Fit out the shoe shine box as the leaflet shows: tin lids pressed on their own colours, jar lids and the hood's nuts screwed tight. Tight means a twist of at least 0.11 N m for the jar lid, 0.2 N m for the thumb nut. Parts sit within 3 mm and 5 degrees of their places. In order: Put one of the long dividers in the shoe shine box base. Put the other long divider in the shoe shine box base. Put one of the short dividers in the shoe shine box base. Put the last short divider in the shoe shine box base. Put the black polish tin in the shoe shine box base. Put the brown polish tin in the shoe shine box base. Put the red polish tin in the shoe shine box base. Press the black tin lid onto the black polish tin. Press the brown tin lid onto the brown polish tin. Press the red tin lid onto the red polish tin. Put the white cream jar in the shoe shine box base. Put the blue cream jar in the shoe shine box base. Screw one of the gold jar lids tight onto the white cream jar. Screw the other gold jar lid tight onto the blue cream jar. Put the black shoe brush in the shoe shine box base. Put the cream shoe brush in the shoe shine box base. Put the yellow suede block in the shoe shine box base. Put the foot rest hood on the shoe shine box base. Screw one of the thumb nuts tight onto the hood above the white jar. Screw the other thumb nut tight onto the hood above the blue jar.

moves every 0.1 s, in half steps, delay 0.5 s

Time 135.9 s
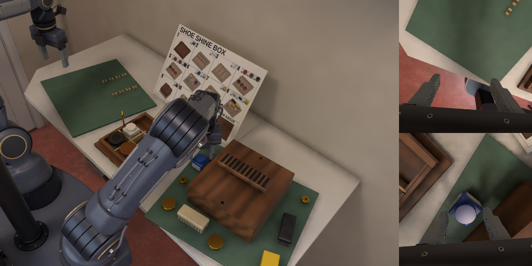C545 R514713440500600500599500513056e499615374 L384674508500600500590500457080e353602438

R501498499500500500460
R499500499500500500460
hold
R499498499500500500460
R500498497500500500465
hold
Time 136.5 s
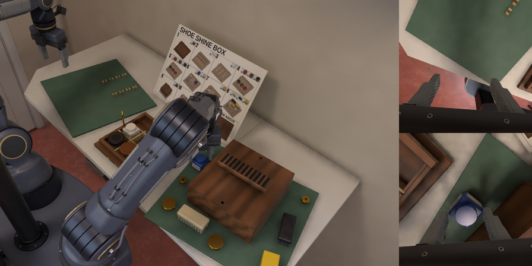C545 R514714440501600500599499513056e499615374 L384674508500600500590500457080e353602438

hold
hold
R499498499
hold
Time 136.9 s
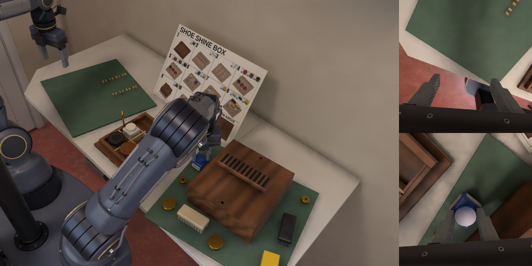C545 R514714440501600500599499513034e499615374 L384674508500600500590500457080e353602438

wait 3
R499482499
R497464500
R491444503
R484430501
R472418502500502500500
R455416505500504500500
R440422510500506500500
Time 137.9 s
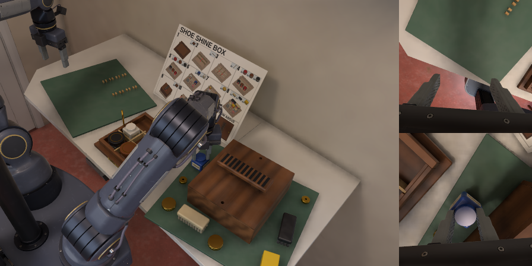C545 R514712440501600500599499513034e499614374 L384674508500600500590500457080e353602438

R432432516500506500500
R422450517500508500500
R415472516500508500500
R414494514500508500500
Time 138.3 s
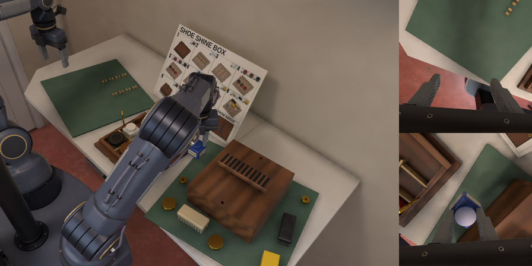C545 R509696441501600500599499512034e494610369 L384674508500600500590500457080e353602438

R421514513500508503500
R439540512500506503500
R460560508500504500500
R484564504
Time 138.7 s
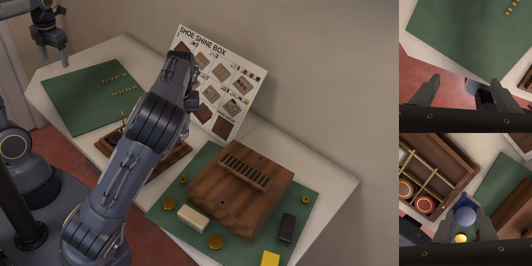C545 R491683445501600500600499505034e487606369 L384674508500600500590500457080e353602438

R496558501
R500550500
R500538500
R499528499
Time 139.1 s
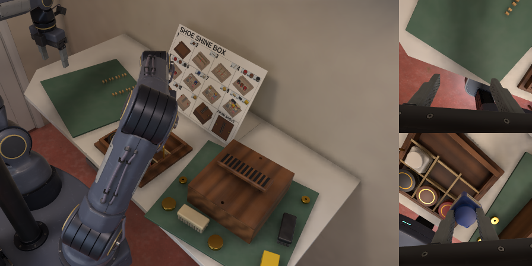C545 R478689448501600500600499501034e485606373 L384674508500600500590500457080e353601438

R499518499
R499510499
hold
hold
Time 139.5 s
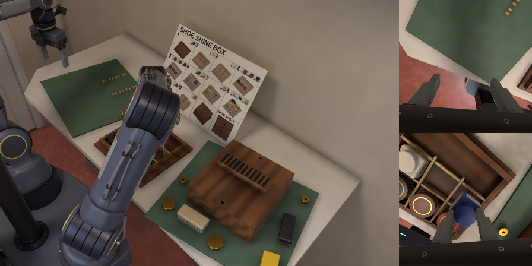C545 R477701449501600500600499501034e485608378 L384674508500600500590500457080e353601438

hold
R500506494501498501500
R500516492501496501500
R500520494
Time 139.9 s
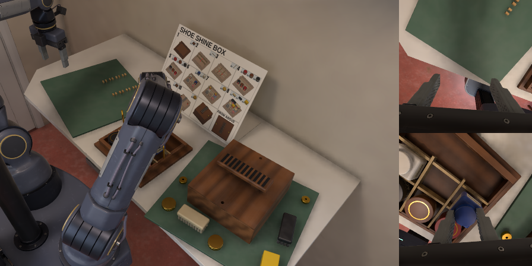C545 R476705449501600500600499501034e486609381 L384674508500600500590500457080e353602438

R499520496
R499518496
R500518497
R500516497
R500512497500500500515
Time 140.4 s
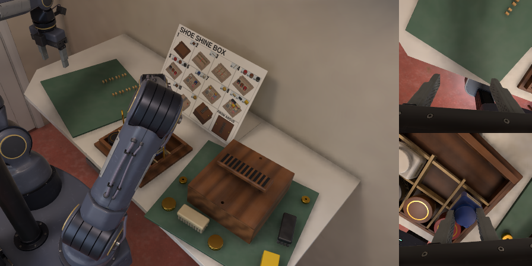C545 R477707448500600501600500502034e487609381 L384674508500600500590500457080e353602438

R500504497500500500511
hold
hold
hold
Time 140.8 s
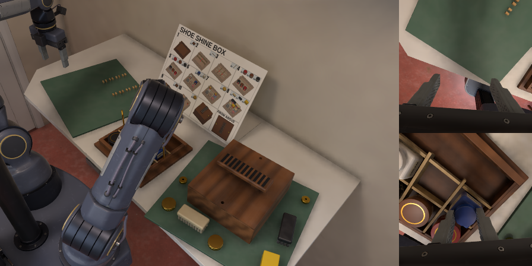C545 R476711448500600501600500502034e487610383 L384674508500600500590500457080e353601438

hold
hold
hold
R500482497
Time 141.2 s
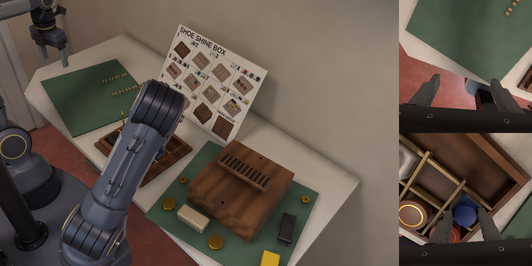C545 R476713448500600500600500502048e487611383 L384674508500600500590500457080e353601438

R500462497
R500440494500498500500
R502426487500494500517
R509428466500486500500
R516444442500476500500
R522472423500468500500
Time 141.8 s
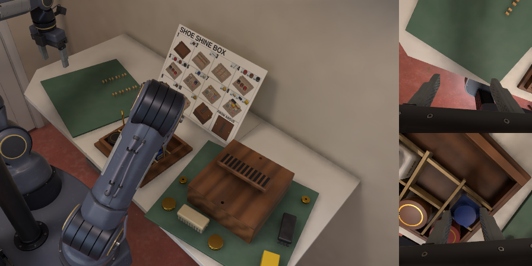C545 R477712448500600500600500502045e487611383 L384674508500600500590500457080e353602438

R522498414500464500500
R525512414500464500500
R527514416499464499500
R528518414499464499500
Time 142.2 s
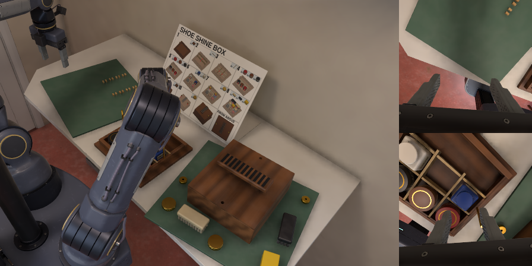C545 R477698445500600500600500508045e485607373 L384674508500600500590500457080e353601438

R527522416500464500500
R522530420500466500500
R517536431499470499500
R514540445499476499500
